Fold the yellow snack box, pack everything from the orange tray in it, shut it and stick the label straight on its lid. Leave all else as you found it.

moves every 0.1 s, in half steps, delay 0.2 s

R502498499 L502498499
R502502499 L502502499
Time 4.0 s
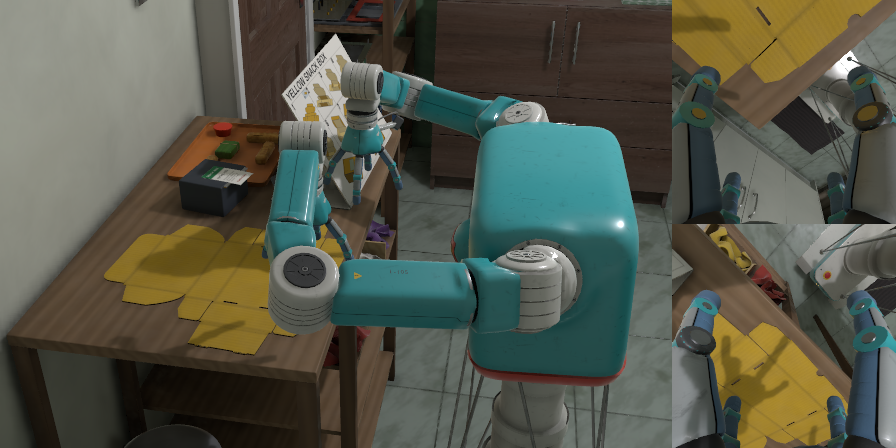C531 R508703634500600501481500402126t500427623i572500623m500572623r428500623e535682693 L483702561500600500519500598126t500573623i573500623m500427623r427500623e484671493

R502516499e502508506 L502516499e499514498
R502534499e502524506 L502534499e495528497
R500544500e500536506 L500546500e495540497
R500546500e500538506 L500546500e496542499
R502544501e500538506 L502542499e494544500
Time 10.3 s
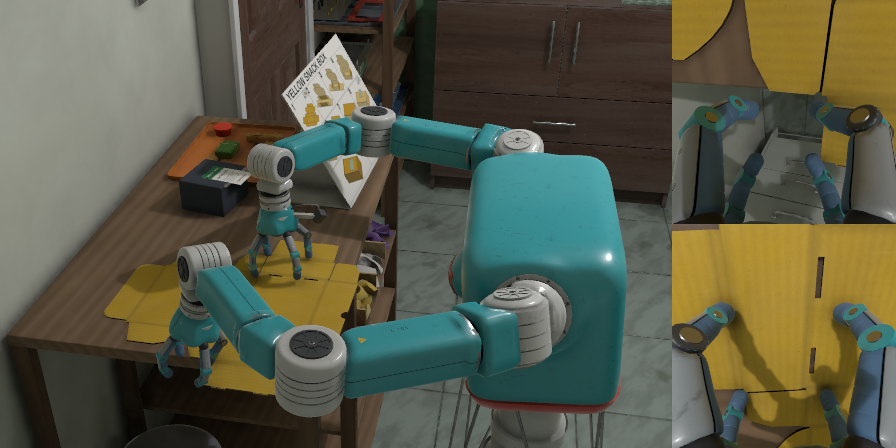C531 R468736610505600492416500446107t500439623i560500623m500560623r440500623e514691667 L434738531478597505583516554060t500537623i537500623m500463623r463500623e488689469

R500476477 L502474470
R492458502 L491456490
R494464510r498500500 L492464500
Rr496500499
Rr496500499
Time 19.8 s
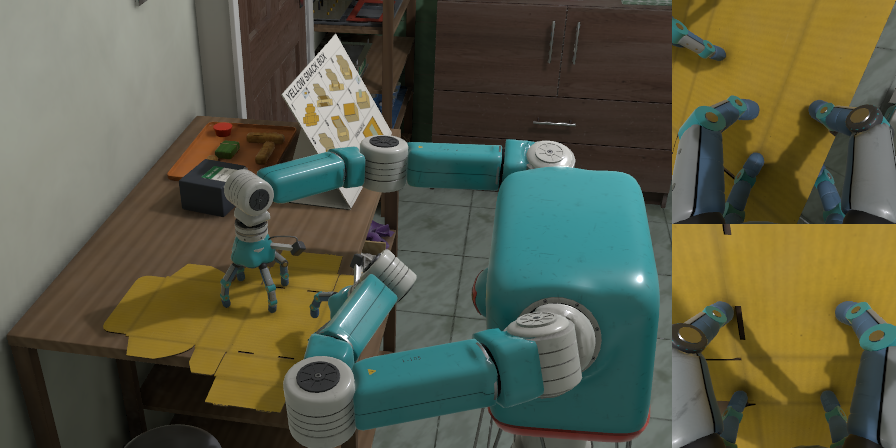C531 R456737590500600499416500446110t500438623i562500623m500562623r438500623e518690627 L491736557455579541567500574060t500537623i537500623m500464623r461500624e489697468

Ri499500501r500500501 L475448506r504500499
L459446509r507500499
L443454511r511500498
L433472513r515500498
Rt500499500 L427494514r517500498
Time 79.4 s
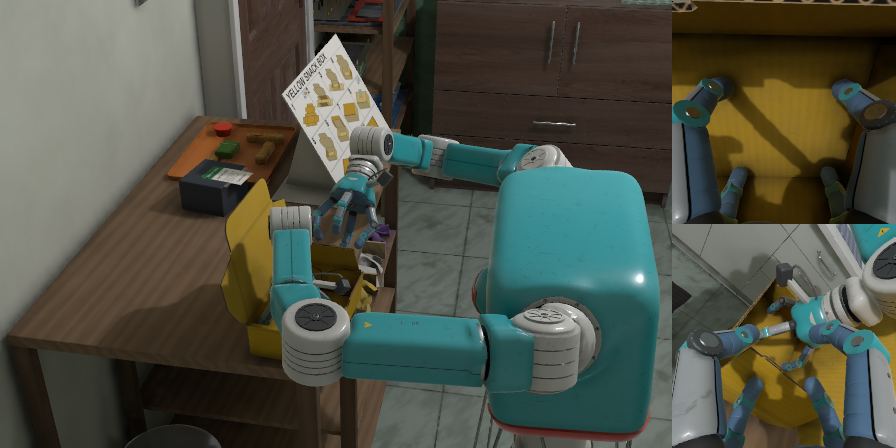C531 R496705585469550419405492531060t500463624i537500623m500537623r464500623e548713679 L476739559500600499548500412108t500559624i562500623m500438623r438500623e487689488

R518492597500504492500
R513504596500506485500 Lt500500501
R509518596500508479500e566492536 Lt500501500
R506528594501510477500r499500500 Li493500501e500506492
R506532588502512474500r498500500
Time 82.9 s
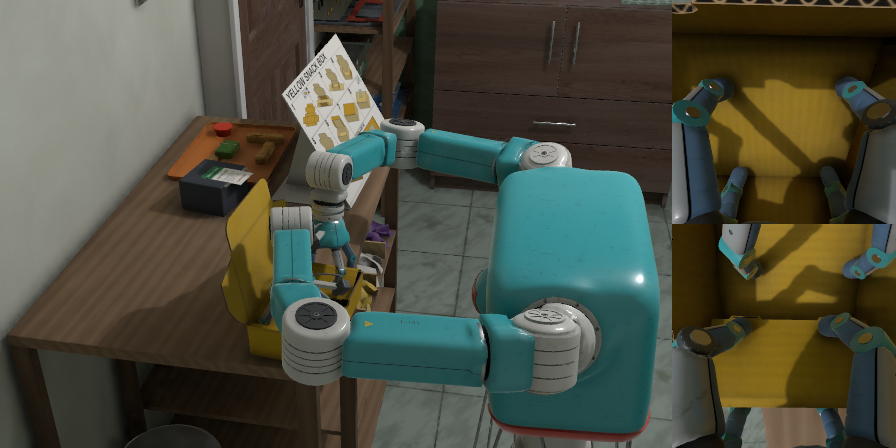C531 R489731588493597478451516586075t500455623i546500623m500544623r456500623e529695660 L476739559499600500548501412111t500562623i561500623m500438623r439500623e487688487

R495500506504500499500 Lt500487500i488500500m500512500r512500500
R494500508506500498500m500495500r505500500 Li487500500m500512500
R494500508506500498500t500500499m500495500r505500500 Lt500488501i486500501m500513501r514500501
R492500509508500498500m500495500r505500500 L501496497i486500501m500513501r514500501
R492500507510500497500t500501500m500495500r505500500 L503456497t500490501i486500501m500513501r514500501
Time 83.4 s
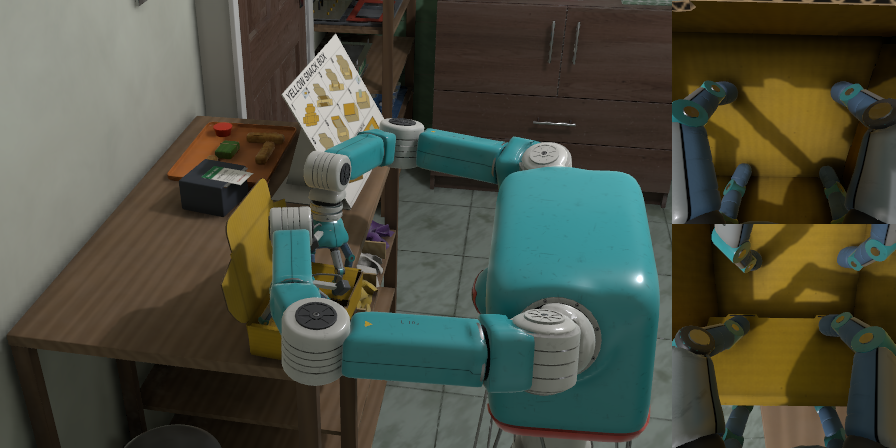C531 R488731590495598481451514586072t500453623i547500623m500538623r461500623e528694660 L476739559499600500548501413097t500557622i556500622m500446623r442500622e487688487

R494502506513500496500m500495500r506500500 L508416493t500494500i488500500m500512500r512500500
R495502504516500497500m500500499r506500500 L518396490503500503500t500496500i488500500m500512500r512500500
R493504504518500497500m500501500r506500500 L536412482508500506500t500495500i488500500m500512500r512500500
R491508505519500494500i499500500m500499500r502500500 L560436471513500509500t500493500i488500500m500513500r512500500
R495506504515500495500t500507499i490500499m500490498r508500497 L580454473519500513500t500488500i488500500m500513500r512500500
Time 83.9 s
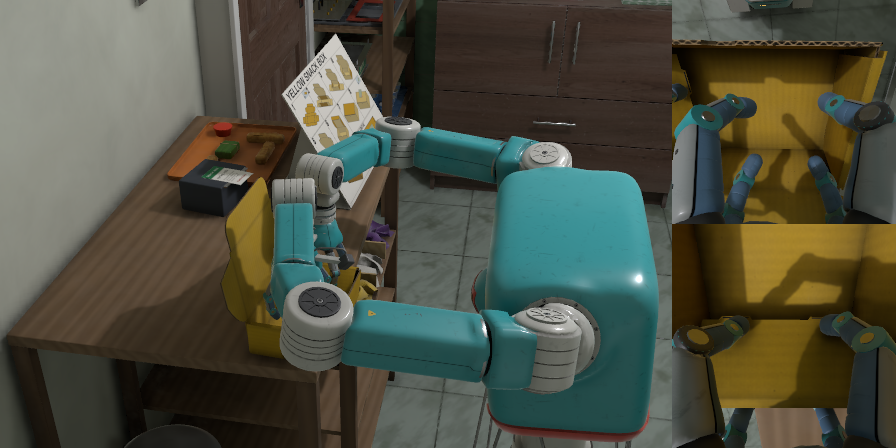C531 R486732592498600493451505587068t500454623i548500623m500535623r468500624e526691655 L480721557498600503549504413066t500545623i536500623m500465624r462500623e488679484

L590462487524500516500t500488500i488500500m500513500r512500500
R501500502t500507499i489500499m500491498r508500497 L593470511527500519500t500488500i488500500m500513500r512500500
Rt500507499i489500499m500491498r511500497 L590482533532498522500t500488500i487500500m500514500r513500500
Rt500508500i489500499m500490498r512500498 L569490533526500517500t500488500i488500500m500507499r513500500
Rt500508499i489500498m500489497r512500497 L534496517513500509500t500487500i494500500m500506499
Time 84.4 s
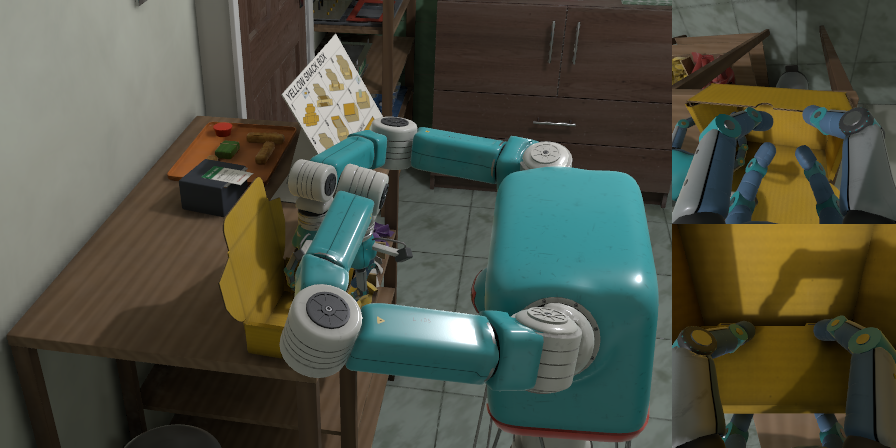C531 R485733593500600500451500587052t500461622i540500623m500526622r474500621e524690652 L503712557481595526546532417029t500527623i518500624m500484624r479500624e490673476

Rt500509499i488500498m500488497r512500497 L509498503504500501500t500487500i495500499r507500499
Rt500510498i487500497m500488496r512500496 Lt500494497i489500495m500511495r510500495
Rt500510498i487500497m500488496r512500496 L500496500t500486491i475500485m500524485r525500485
Rt500510497i488500496m500489496r512500496 Lt500496498i496500498m500504498r504500498
Rt500510497i487500496m500488496r512500496 Lt500491497i488500492m500513492r512500493
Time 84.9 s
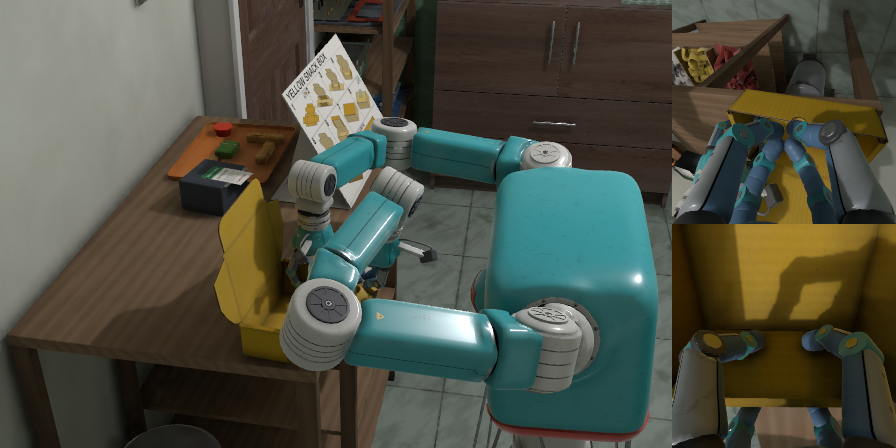C531 R485733593500600500451500587031t500471622i529500621m500515619r485500620e524690652 L507711559479592532545538419003t500510620i506500621m500493621r494500621e490673477

Rt500510497i486500496m500487495r513500495 Lt500485491i478500483m500523482r521500483
Rt500510497i485500495m500486493r514500493 Lt500484490i477500482m500525481r523500482
Rt500510496i485500494m500485491r515500491 Lt500502503i504500503m500497502r496500503
Rt500510496i484500494m500484491r516500491 Lt500500501i497500498m500504498r503500499
Rt500510496m500484491r516500491 Lt500493496i488500493m500514492r512500493
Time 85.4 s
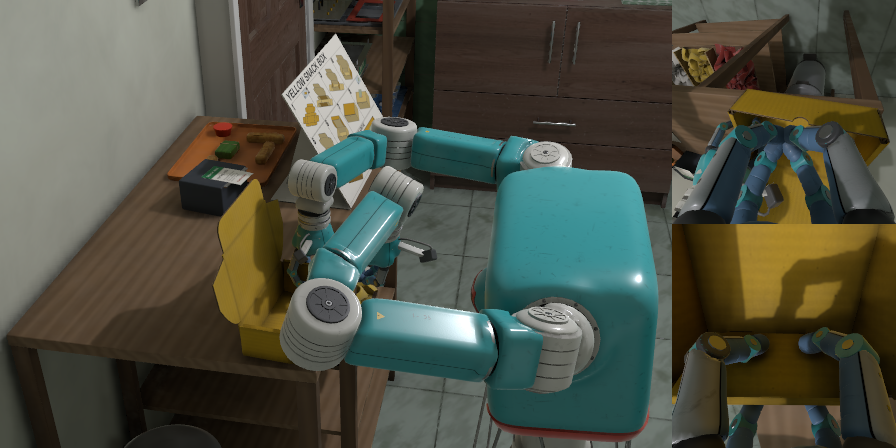C531 R485733593500600500451500587025t500475621i525500621m500513620r488500621e524690652 L507711560479592532545538419001t500508621i506500621m500493622r494500621e490673477

Rt500510495i484500493m500484490r516500490 Lt500501501i503500501m500499501r497500501
R504498499t500511496i484500493 Lm500498501
Rt500510495
Rt500512495i484500493m500484490r518500489
Rt500511496m500483490
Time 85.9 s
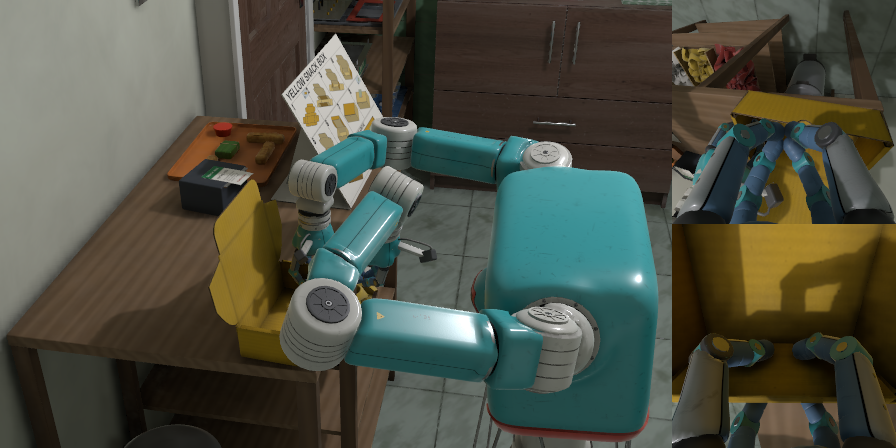C531 R485733592500600500451500587014t500480619i519500619m500507617r494500618e524691652 L507711559479592532545538419006t500510624i509500623m500491623r491500623e490673477

Ri485500493
R503496501r518500487 L502498506
R500496515500498500500r519500486 L498500542503500503500
R497498530500496500500 L494504583506502505500
R495498539500494500500 L494504602506502505500
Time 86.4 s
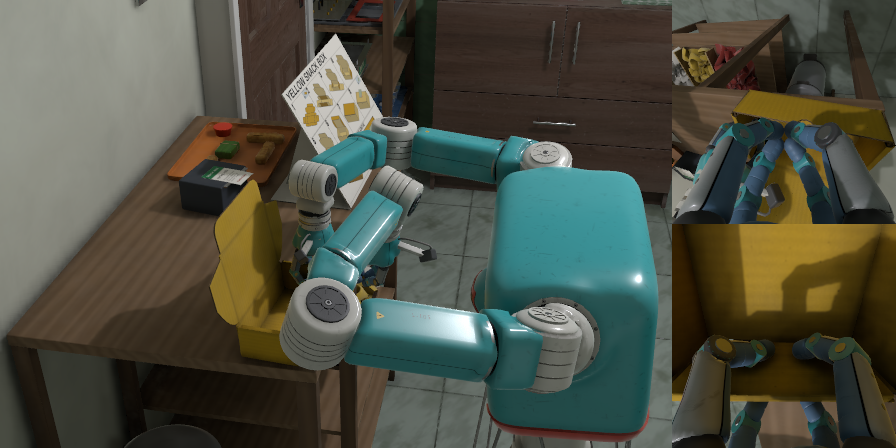C531 R485733593500600500451500587013t500480620i519500620m500507618r494500619e525690653 L506712563478592533544540420006t500510624i510500623m500491623r490500623e490673480

R495498537500494500500e515494527 L494504602506502505500
R494498535500494500500i485499493r520500485 L494504602508502504500
R495498537500494500500 L492506601508502504500
R495498537500496500500 L484510589506498505500
R495498537500496500500i486499493r521500483 L475514575503492503500
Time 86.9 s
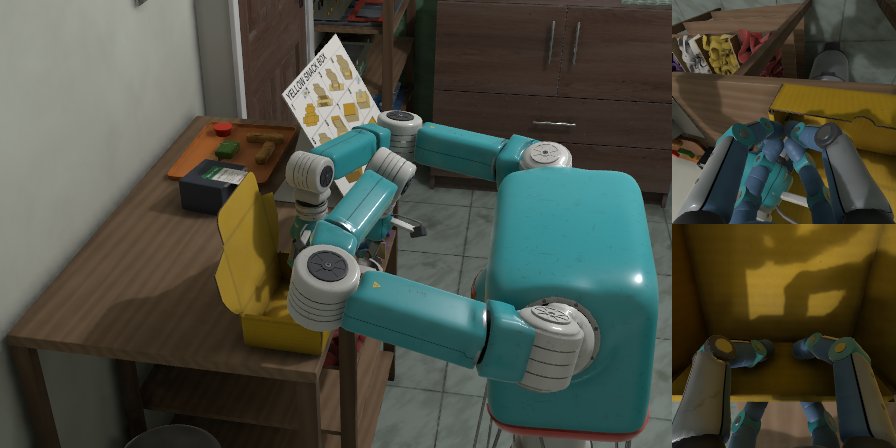C531 R483734604500600500446500584013t500480620i519500620m500507618r494500619e528690659 L504714591475589538541545421006t500510624i510500623m500491623r490500623e491675504

R495498537500494500500 L469518562503488501500
R494498535500494500500 L466518552503486501500
R498498520 L478510530
Rt500510496i486499494r522500482
hold
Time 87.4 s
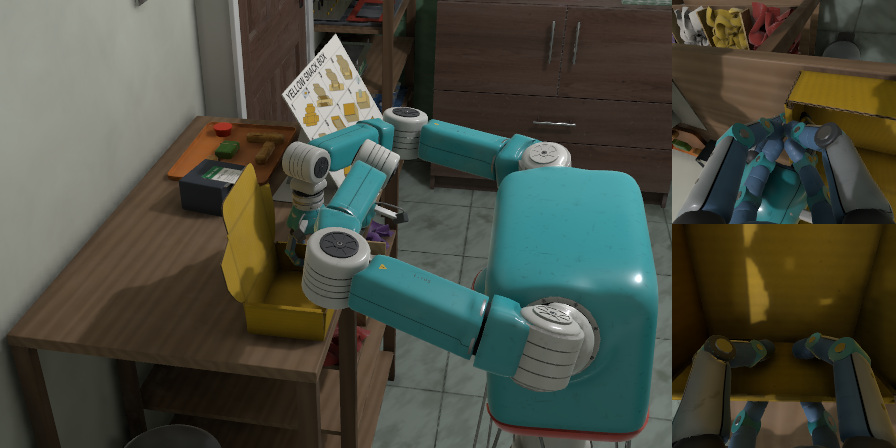C531 R482734613500600500442500582013t500480620i519500620m500507618r494500619e531690664 L496719607471588537547547425006t500510624i510500623m500491623r490500623e495677517

L502498499500498500500
Ri486499494r522500481
L502498499500500500500
Rt500507497i490499496m500486491r521499483 L502498499t500495499i496500500m500504500r503500500
R500498500t500504498i494499498m500490494r517499486 L501510504500502500500t500494499m500505500r504500500
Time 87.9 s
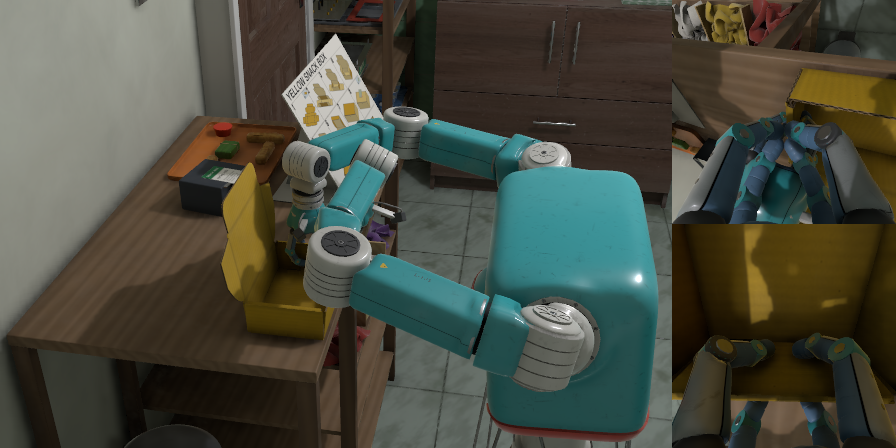C531 R482734613500600500442500582013t500480621i519500620m500507619r494500619e531690664 L496719607470588537548547426006t500510624i510500623m500491623r490500623e496677517

R500500500t500501499i498499500m500493496r513499490 L500522506500504500500t500494500i495500500m500505500r505500500
Ri499499500m500495498r506500497 L499522504i494500500m500505500r506500500
R502500499i499499500m500496498r505500498 L501518502t500496498i494500497m500506497r506500497
Ri499499500r508500496 L502516499t500491495i487500493m500513493r512500493
Ri499499500m500494497r509500495 L500520500t500490494i484500490m500517490r516500491
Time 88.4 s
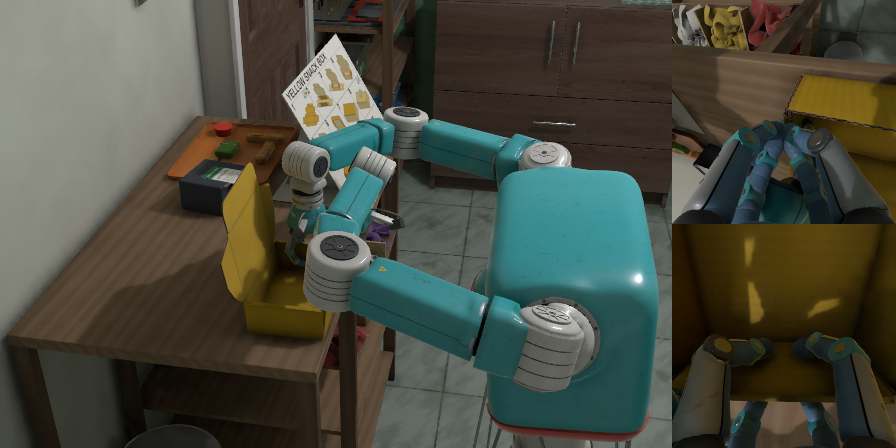C531 R482734613500600500442500582015t500479621i520500621m500507619r493500619e531690664 L496723608471588538546547425000t500505624i508500625m500493625r492500625e495680517

Rt500501500i499499500 L500522500t500491495i484500491m500516491
Ri499499500m500496498r508500495 L498526501t500492496
Ri500499499 L498526501
Ri500499499
Ri500499500
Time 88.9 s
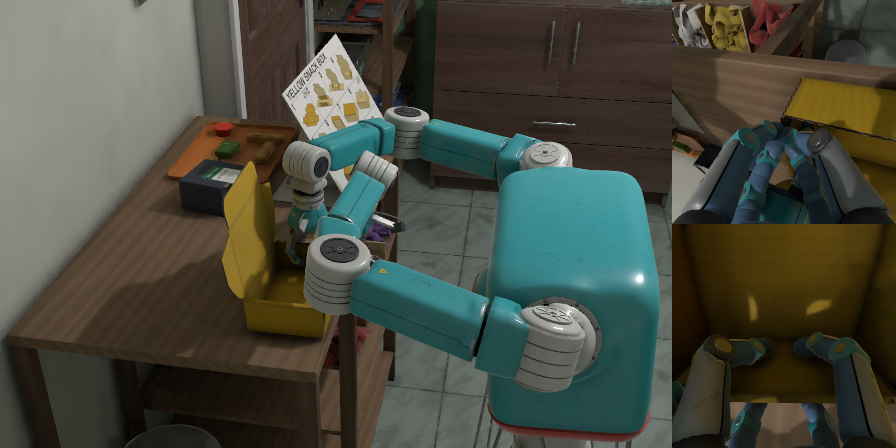C531 R482734613500600500443500582015t500479621i521500621m500507619r494500619e531690664 L496724608470587539546549426000t500503622i508500624m500494624r492500624e495680517

Rt499500500i500499500m500497498r507500495
Ri500499500
Ri500499500m500497499
Ri500499500m500498499r505500497 L499520498
Rm500499500r502500499 L505486484t500500498i492500494m500508494r508500494
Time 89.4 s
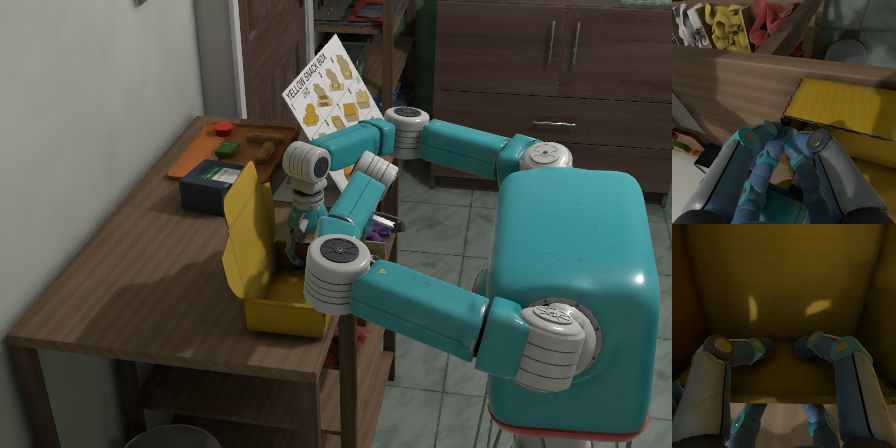C531 R482734613500600500443500582016t500479621i521500621m500508619r494500619e531690664 L496724608470587539546549426000t500503622i508500624m500494624r492500624e495680517

R500494500t500499500i501500500m500501500r499500500 L512448465497500497500t500513501i507500498m500492498r493500498
R502488499t500498500i502500500m500502500r498500500 L509434434499490496500t500517500i517500499m500482499r483500499
R502478499t500497500i504500500m500503500r497500500 L503448407498480494500t500518501i517500500m500482500r483500500
R502446499t500496500i505500500m500504500r496500500 L495464395500476494500
R503414501501498502500t500487501i512500502m500520503r478500503 L490468394500476492500t500506500m500493500
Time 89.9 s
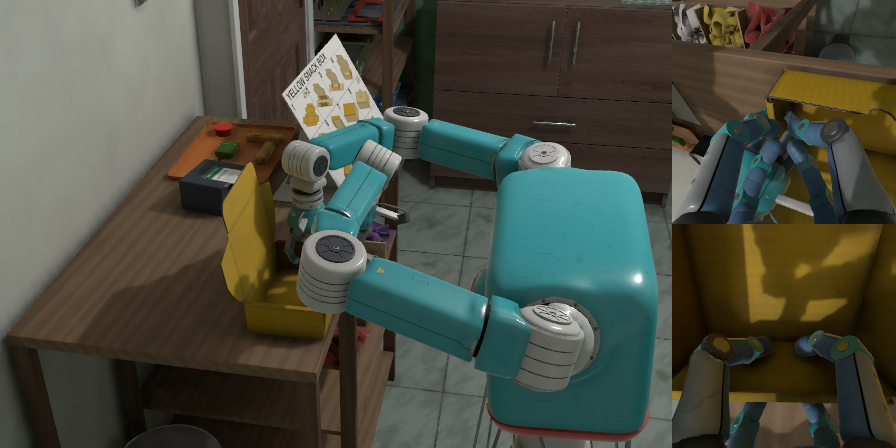C531 R482732613500600500442500582020t500476621i523500621m500510619r491500619e531689664 L497714595471589535553546429025t500520623i520500623m500481623r481500623e492674507

R515410502502488506500t500490501m500521503r477500503e508448506 L490474394498476492500m500497500
R529428506503476510500t500495501i506500501m500518502r481500502e522440516 L490480394498478494500
R543450512504462513500m500510501r490500501e533458534 L488486393498478494500
R554466513505452517500t500500501i501500500r495500501e541478544 L485490392498478492500
R561474515506448519500m500503501 L486492393498478492500
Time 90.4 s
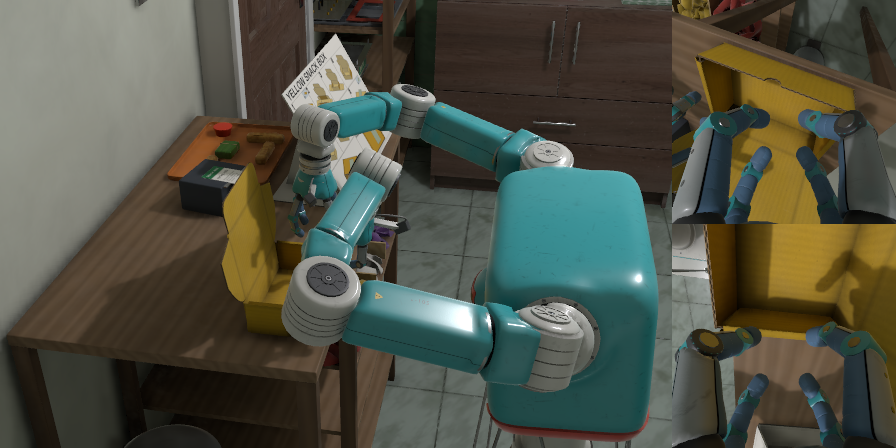C531 R487713614493600502429494570052t500466623i534500623m500532622r468500622e535677667 L494708565469591529570542442038t500526623i526500623m500475623r474500623e490671482

R561476515506448519500 L486490393500480494500
R561476515506448519500 L485490392500480494500
R559474515508448519500 L486492393498480494500
R559474515506448519500 L486492393498478494500
R557476514505452517500 L486490402498480494500
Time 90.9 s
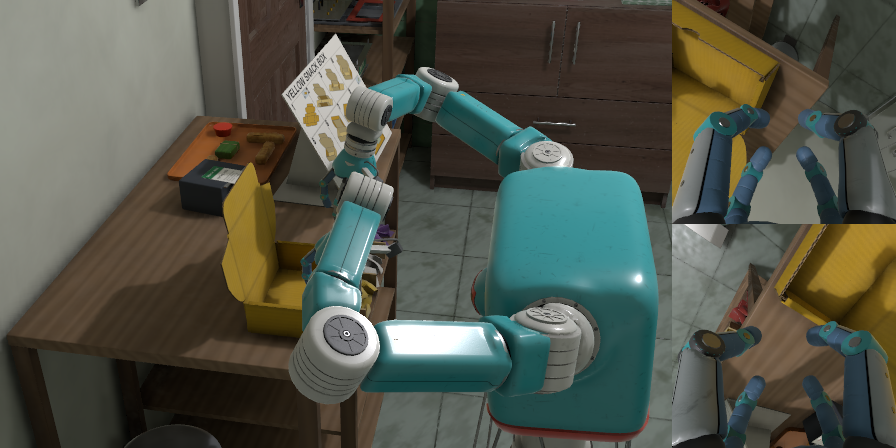C531 R502707618474596500407475528055t500466623i534500623m500534623r466500623e549674680 L489706536470593522582537457038t500526623i526500623m500475623r474500623e497672454

R536484508504470511500 L491492438499488496500
L498496480
hold
hold
hold
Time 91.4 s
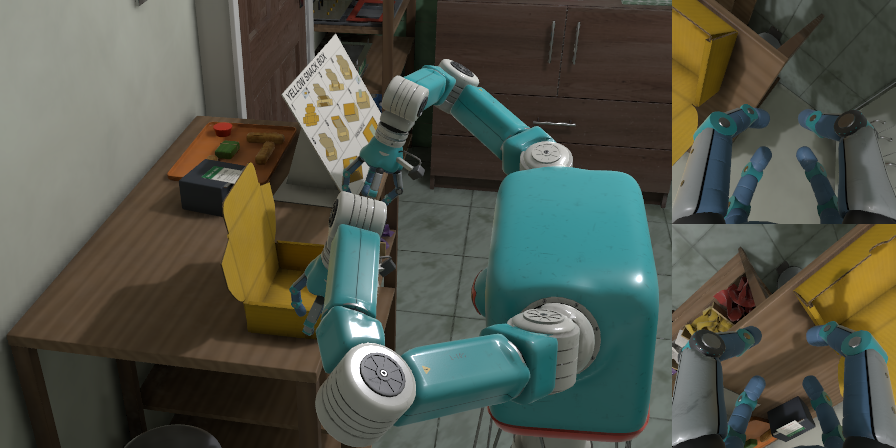C531 R509704620466594496406466506055t500466623i534500623m500534623r466500623e557674685 L487706522471594519587534465038t500526623i526500623m500475623r474500623e503672442

hold
R502496499
R502494499 L502496499
hold
hold
hold
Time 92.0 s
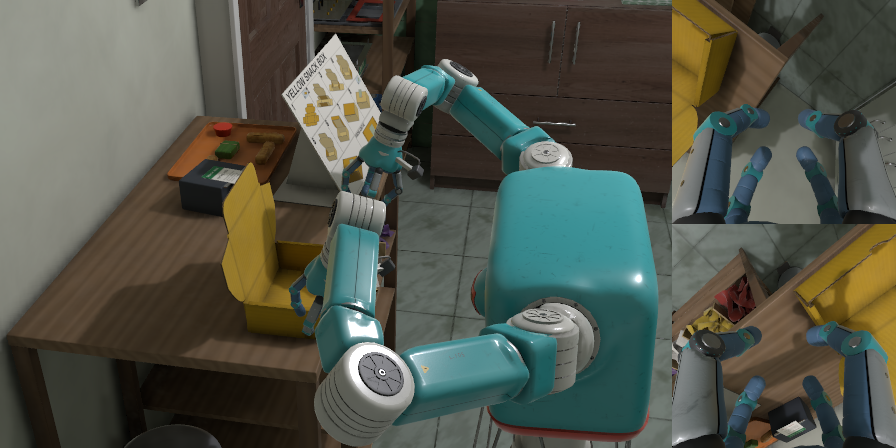C531 R510704620466594496406466506055t500466623i534500623m500534623r466500623e557674685 L487705522471594519587534465038t500526623i526500623m500475623r474500623e503672442

R502494499 L502494499
R502486499e500492500 L502486499e499494503
R502476499e500486500 L502476499e497488503
R502468499e500478500 L502468499e497484505
R502462499e501470497 L502462499e499476504
R502452499e501466497 L502452499e499470504
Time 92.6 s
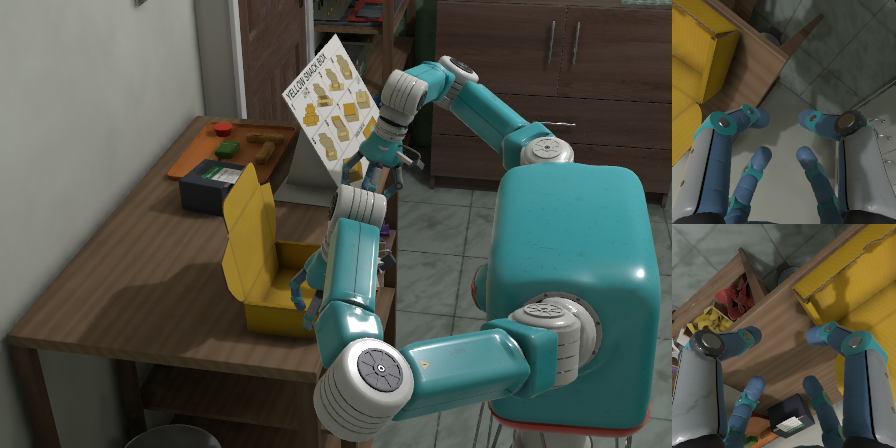C531 R510700620466594496406466506055t500466623i534500623m500534623r466500623e557670685 L487701522471594519587534465038t500526623i526500623m500475623r474500623e503670442

R502446499e499464496 L502446499e500466506
R502454499e501466497 L502454499e499468504
R502460499e502468499 L502462499e501470502
R502464499e502468499 L502462499e501470502
R502460499e502466499 L502460499e501468502
